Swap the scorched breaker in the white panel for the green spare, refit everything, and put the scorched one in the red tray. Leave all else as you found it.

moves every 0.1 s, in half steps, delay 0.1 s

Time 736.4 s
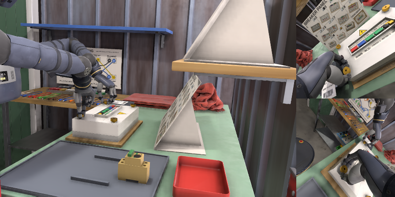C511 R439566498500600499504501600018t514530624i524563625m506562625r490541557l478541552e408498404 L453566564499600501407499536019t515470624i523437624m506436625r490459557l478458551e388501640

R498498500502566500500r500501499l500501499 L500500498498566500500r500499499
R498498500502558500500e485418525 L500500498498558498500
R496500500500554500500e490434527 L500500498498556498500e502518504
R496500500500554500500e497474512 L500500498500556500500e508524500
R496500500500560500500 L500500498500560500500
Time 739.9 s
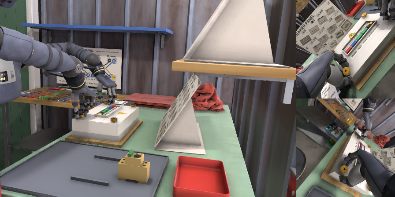C511 R439566498500600500508500600034t515522624i524571625m506571625r490540566l479539560e408503403 L453566564500600500408500540034t515478624i524429625m506429625r490459566l479461560e386507641

R500502500500412500500 L500500500500412500500
R502500500500402500500 L502500500500402500500
R502500500500394500500e546524571 L502500500502396500500
R500500502500392500500 L502500500502392502500
R500500502498392498500e546504591 L500500500502392502500
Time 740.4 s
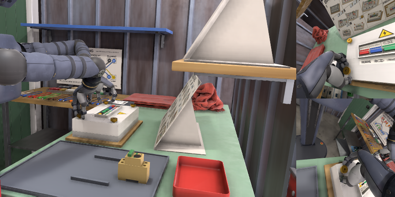C511 R439566498500600501427499568034t515522624i524571625m506571625r490540566l479539560e418515417 L454566564500600499411500454034t515478624i524429625m506429625r490459566l479461560e405502629

R500502500498392498500e538486594 L498502500502392502500e579488415
R500500500498392498500t500506500i500494500m500495500 L498500498502392502500t500494500i500505500m500506500e565466416
R500500500498392498500t500510500i500491500e523478587 L498498498502392502500t500498500i500502501m500501501e551446415
R500500500496408498500t500506500i500496500m500495500e514466573 L498498500502408502500t500494499i500501500m500502500r500500499l500500499e534456432
R502500500496450498500t500503500i500496500m500495500 L498498500502448502500t500496500i500503500m500504500r500500501l501500500
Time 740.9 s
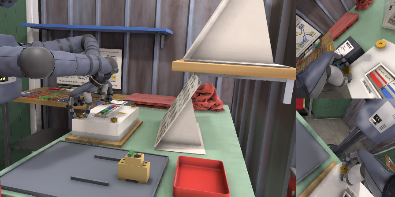C511 R439566498499600501402499481023t515528624i524565625m506567625r490540566l479539560e425511439 L454566564501600500485500401028t515474624i524431625m507432625r490459566l479461560e420493609

R500500500498484498500t500501500i500499500m500499500 Li500505500
Rt500507498i499496499m500498499r500500499l500500499 L498500500500498502500i500504500m500505500r500500501
R500500498498500498500t501513496i499494498m500496497r500500497l500500497 Lt500502500i500504500m500503500
R500500500498516498500t501516495i499493498m500494497l501500497 L500500498500516500500t500497500i500501500m500501500r500500499
R500500500500558498500i499493498r500500497e492496460 L500500500498558500500t500493498i499503499m500502499r500500498l500500498
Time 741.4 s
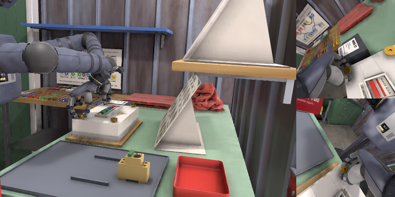C511 R439566498500600500402500478019t515530624i524563625m507564624r490540563l479539557e425510440 L453566565500600500488500401022t515473624i524435626m506436625r490459566l479461560e421493608

R500500498500594500500r500500497l501501497 L500500500498594500500t501488497i499504498m500504498r500500497
R498498498500610500500i499492498m499494498e475500413 L500498498500610500500t501487496i499506498m500505497r500500497l500500497e450494565
R500500500502612500500r500500497 L500500498500612500500t501487496m499506497r500500497
R500500500502612500500i499493498r500500497l500500498e460490404 L500498498500610498500t501487496i499507498r500500497l501500497e423514585
R500498500502610500500 L500498498498610498500m500506498r500500497
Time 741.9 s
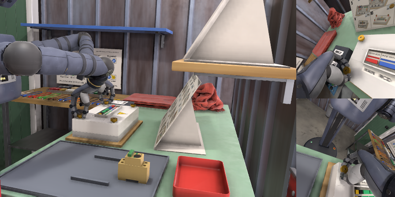C511 R439566498500600499425500566018t514530624i524563625m506564624r491540560l479540554e418509419 L453566564500600500413500451019t515470624i524435625m506437624r490460562l479461556e406494625

R500498500502608500500r500501498l500500498e451474419 L500498498498608500500r500500497l500499498
R500500500502604500500 L500498498500604500500r500500497l500500498
R500498500502592500500e459440456 L500498498500594498500e432526544
R500498500502584498500t503515496m500495499r499501499l500501499 L500500498498584500500r499499498l500499498
R500498500500574498500e474412502 L500498498498574500500
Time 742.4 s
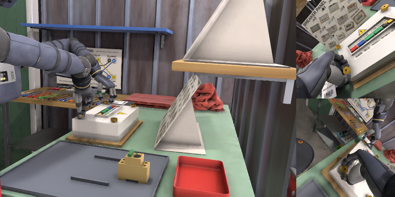C511 R439566498500600499505501600018t514530624i524563625m506564624r490541558l479540552e408496405 L453566565499600501407499538019t515470624i524436625m506437624r490460558l479460553e387501640

R500498500502562500500 L500498496498562500500
R500498500502552500500r500501499l500501499e486416531 L500498496498552498500r500499499l500499499
R500498500500548500500 L500498496498548498500e498518504
R498500500500546502500e496456526 L498498498500548500500
R498500500500552502500e504514496 L498498498500554500500t502485496i499504499r500499499e514520497
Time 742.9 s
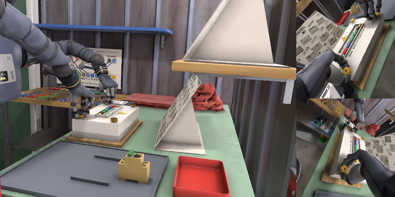C511 R439566498500600499551501586018t514530624i524562625m506564625r490542556l478542551e404477411 L454566565500600500436500577019t515470624i524436625m506437624r490458557l478458551e385505641

R498500498500562500500e513542487 L500498496500562500500
R500500500500570500500 L498498498500568500500
R500500502500580500500 L498500498500580500500
R500500502500596500500e539504558 L498500498500596500500
R502500500500608500500 L498500498500608502500
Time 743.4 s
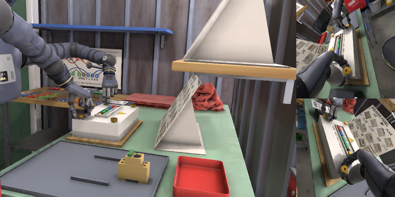C511 R439566498499600500594501534018t514530624i524563625m506564625r490542556l478542551e410484415 L454566565501600500499500600019t516471624i523436625m506438624r490458556l478458551e395507636

R502500500500614500500e544494602 L498500498500612502500
R502500500500614500500t505514496i498492497m500494497r500501499 L498500498500612502500e578494435
R500500500498614500500 L498500498500612500500
R500500500498612500500e530516592 L498500498502612500500t499486496
R500500500498612502500 L498500498502612500500
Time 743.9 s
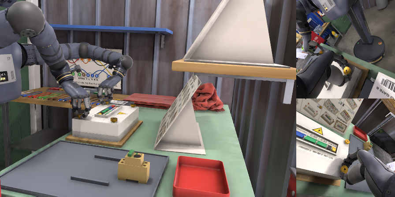C511 R439566498501600501579500438018t515530624i524562625m506563624r490543556l478542551e419484440 L454566564501600499584500554019t516471624i523436625m506438624r490458556l478458551e415506620

R500498500498580502500t502507498i499497499m500497499 L498500498502580502500t499493498i500503499m500502499e539496450
R500498500498522502500t499500500i501500500m500499500 L498500500504522502500t500499500i500501500m500499500
R498500500500464500500t500499500i500502500m500501500 L498498500504464500500t500502500i500499500m500498500
R498500500500422500500t501498500i500503500m500503500e487482455 L498500500502422500500t500503500i500497500m500497500e462500542
R498500500498402502500t501497500i500504500m500504500 L498500502502400502500t500503500i500496500m500496500
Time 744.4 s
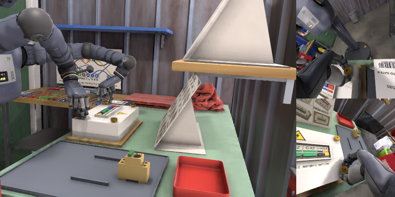C511 R439566498501600501575500434022t515527624i524564625m506565624r490543556l478542551e420485441 L454566564500600499587500549023t516474624i523435625m506436624r490458556l478458551e416506619

R498498498498394502500t500495500i500505500m500506500r500499502l500499501 L498500502502394502500t500504500i500495500m500494500r500501502l500501501
R498498498500392500500t499495500i500505501r500498506l500498505e468496402 L498500502500392500500t500504500m500495501r500503503l500502504e426502569
R498500496500392500500t500497500r500499504l500499504 L498500500500392498500t499503500m500496501r500502506l500501503
R498500496500394500500r500497504l501498504e456508402 L498498500500392500500t499501500i500499500r500501504l501501505
R498500498500396500500i500501500m501500501r500499505l501499504 L498500502500394500500r500500503
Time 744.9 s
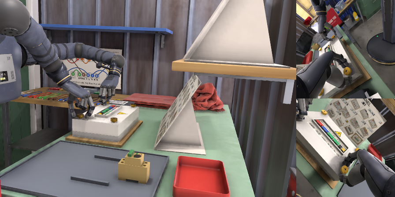C511 R439566498500600499597501525033t515522624i524570626m506571625r490541560l478540555e411484418 L453566564500600500508500600034t515478624i523430625m506429625r490460561l478460555e397507635

R500498498500406500500m501500501l501499504e460500438 L500500502500404500500r500500502l501501504e438496538
R502500498502424500500e470484466 L500500500500424498500r500500502l500500502
R502500500502440500500r500500502 L500500500500440498500r500500502l500500502
R502500500500446502500l500500501e488474503 L498500500500446500500r500500502
R502498500500448500500 L500500500500448500500r500500502
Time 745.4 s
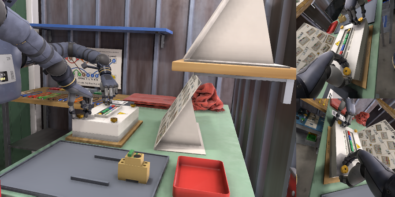C511 R438566498500600499559501581034t515522624i524571625m506571625r490540566l479539559e405480410 L453566564500600500443500582034t515478624i523429625m506429625r490460565l479461559e386506641

R504498500502450500500e501532478 L500500500500450500500
R502500500502450500500e510580459 L498500500500450500500
R502502498500450500500e512596461 L500500498500450500500e502510502
R502500498500446500500e515598475 L500500498500446500500
R500500500500434500500e519608491 L500502500500434500500
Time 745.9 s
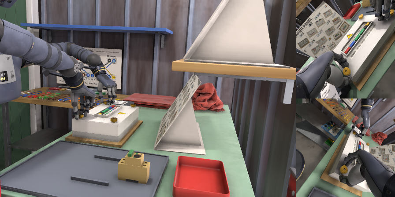C511 R439566498500600500516500599034t515522624i524571625m507571625r490540566l479539560e407497403 L453566564500600500412500548034t515478624i523429625m506429625r490460566l479461560e385507641

R500500500500420500500 L500500502500420500500
R500502498500410500500 L500500500500408500500
R502502500500400500500 L502500498502400502500
R500502500500394500500 L502500498502394502500
R500500502500392500500e547512587 L502500500502392500500e596478422
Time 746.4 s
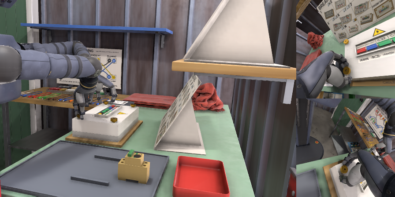C511 R439566498500600500437499578034t515522624i524571625m507571625r490540566l479539560e416514414 L453566564500600499406500467034t515478624i523429625m506429625r490460566l479461560e402504632

R500500502498392498500e544496594 L500500500502392500500
R500500500498392498500t500501500i500499500m500499500e536484594 L498500500502392502500t500499500i500499500m500501500e575478415
R500502500498392498500t500505500i500495500m500495500 L496502500502392504500t500495500i500508500m500505500e561460414
R500500500498392498500m500495500e521482585 L498500500502392502500i500509500e545446419
R502500500496420498500t500504500i500495500m500494500e514476565 L500498498502418502500t501495500i500504500m500505500
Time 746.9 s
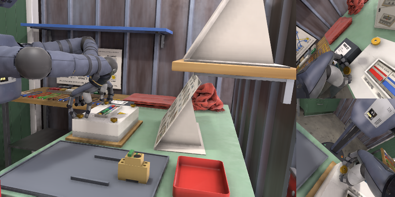C511 R438566498499600502400499490027t515525624i524567626m507567626r490540566l479539560e424512437 L453566565501600500475500403026t515474624i524435625m506433625r490460566l479461560e420495611

R502500500496462498500t500504500i500495500m500495500 L500498498500460502500t500496500i500503500m500505500
Ri500498499m500498499 L498500500500490502500t500496500i500499500
Rt500508498i499496499m500496498r500501498l500501498 Lt500499500m500500499
R500500498t501513496i499493498m499494497r500500497l501500497 L498500498t501495499i500502500m500502499
Rt501515496l501500497 Lt501489497i499505499m500505498r500500497l500500497
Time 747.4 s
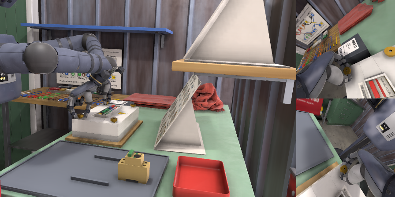C511 R439566498500600500403500474019t515529624i523564625m506563625r490540564l479539558e425510441 L454566564500600500493500400022t515472624i524435625m506435625r490460566l479461560e421494608

R500500500500510500500i499492498m500493498r500500497l501500497 L498500500500510500500t501485495i499508498m499508497l501500497e496492502
R500500498500548498500t502514496r500500497 L498500500500550500500r500500497e483488521
R498500498500588498500i499491498m500493498l500500498 L500500500500590500500t500485496i499508498m500508497r500500497l501499498
R498500498500608500500r500500497l500500498e477504415 L500500500498608500500r500500497l500500498e450496565
R500500500502612500500 L498500500498610500500l500500498
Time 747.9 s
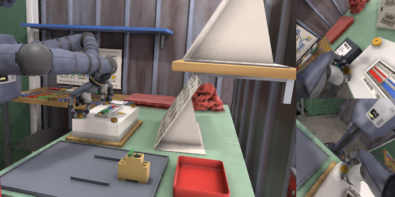C511 R439566498500600500404500526018t514529624i524563625m506562625r491540560l479539554e423511430 L454566564500600500442500418019t516470624i524437625m506436625r490460561l479460556e415492616

R500500498502612500500t504515496i499493498r500501497l500501498e462492406 L498500500500610500500r500500497l500500498
R500500498502612500500 L500500498500612500500
R500500498502610500500e451476415 L500500498498610500500r500499497l500499498e409530580
R500500498502606500500r499501499l500501499 L498500498498606498500
R498500498502596500500e457450448 L498500498498594498500
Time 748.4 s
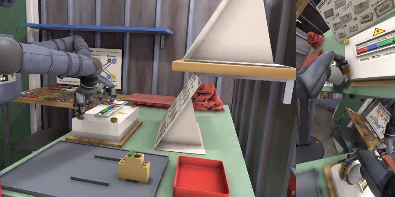C511 R439566498500600499470501595018t514529624i524563625m506562625r490541557l479540552e412506408 L453566564499600500400499504018t515470624i524437625m507436625r490460557l479459553e393499636

R498500498502586500500e464428472 L498500498500584500500r499499499l500499498
R498500498502578500500m500495498r500501499l500501499 L500500498500578500500
R498500498500568498500 L500500498498568500500
R498500500500558498500 L500500498498558500500i499506498r500498499
R496500500500554500500 L500500498500556500500e502518502
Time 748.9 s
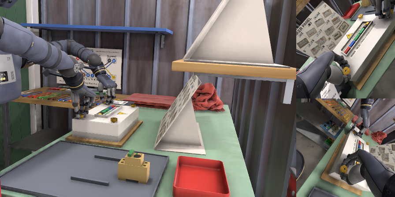C511 R439566498500600499537501593018t514529624i524563625m506562625r490542556l478542551e405487406 L453566564499600500424499565018t514471624i523438625m507436625r490458556l478458551e385503641

R496500498500554500500e497472512 L500500498500556498500
R496500500500558500500 L500500500498560498500e514516495
R498500500502564500500 L500500498500564500500
R498500502500566500500 L500500498500566500500
R498500502500578500500t506515496r499501499 L500500500500578500500
